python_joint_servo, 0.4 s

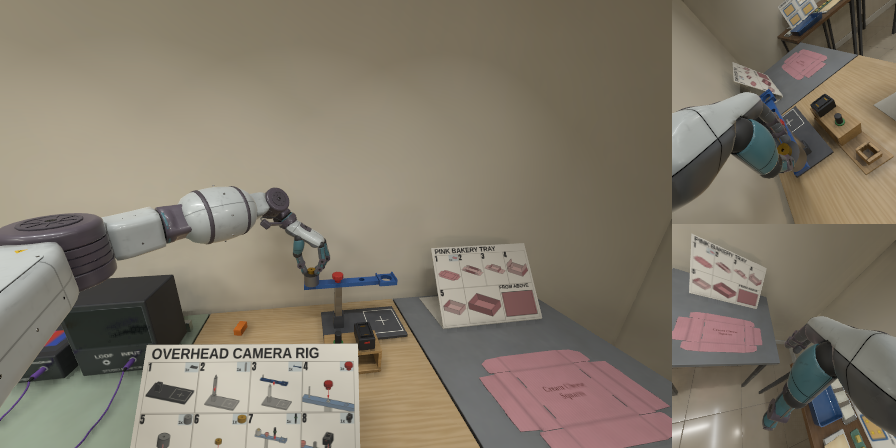R joints 35 95 13 101 91 -75 13, 619 -607 1246, 0 0 -100, 100 0 0, 119, tips 21 -13 152, 30 130 154, 6 130 155. L joints 126 59 -99 74 125 -67 -56, 813 402 1076, 1 -1 -100, -42 91 -1, 22, tips 21 -35 154, 30 -78 155, 6 -76 154. Torso joints 449. Base. Head 25 17. Camera 216 39 1451, 87 40 -30, 42 -91 0
right.servo_j([0.616, 1.652, 0.236, 1.768, 1.594, -1.309, 0.223])
right.gripper.move(0.119)
right.move_thumb(0.021, -0.013, 0.152)
right.move_index(0.030, 0.130, 0.154)
right.move_middle(0.006, 0.130, 0.155)
left.servo_j([2.193, 1.022, -1.728, 1.298, 2.188, -1.168, -0.982])
left.gripper.move(0.022)
left.move_thumb(0.021, -0.035, 0.154)
left.move_index(0.030, -0.078, 0.155)
left.move_middle(0.006, -0.076, 0.154)
torso.move(0.449)
base.move(0.000, 0.000, 0.000)
head.move(0.428, 0.302)

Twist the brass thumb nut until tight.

right.servo_j([0.613, 1.660, 0.238, 1.764, 1.601, -1.305, 0.221])
left.servo_j([2.302, 1.103, -1.854, 1.511, 1.891, -0.904, -0.324])
left.gripper.move(0.030)
left.move_thumb(0.022, -0.031, 0.153)
left.move_index(0.030, -0.085, 0.155)
left.move_middle(0.006, -0.082, 0.154)
torso.move(0.447)
